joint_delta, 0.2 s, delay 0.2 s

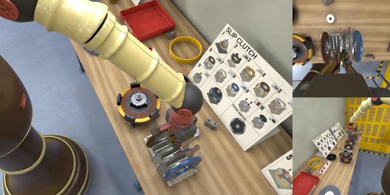R joints 17 55 18 61 0 46 -38, 738 -221 161, -1 0 -100, 36 -93 0, 3. Torso joints 416. Base. Camera 609 -535 962, 5 53 -84, 99 -10 0

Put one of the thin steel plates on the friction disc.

R501462495519499523500497 B500500500
